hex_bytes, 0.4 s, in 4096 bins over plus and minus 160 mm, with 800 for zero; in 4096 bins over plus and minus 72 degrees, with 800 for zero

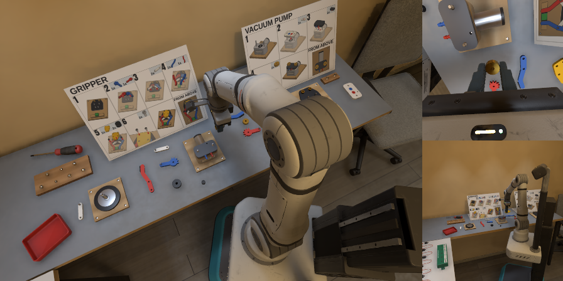R 2 738 451, -1 100 0, -31 0 95, 24. Base. Camera 1651, -3 88 47, 100 3 0

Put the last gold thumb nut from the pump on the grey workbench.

63A932A5F8007FEB6AD4C800800800
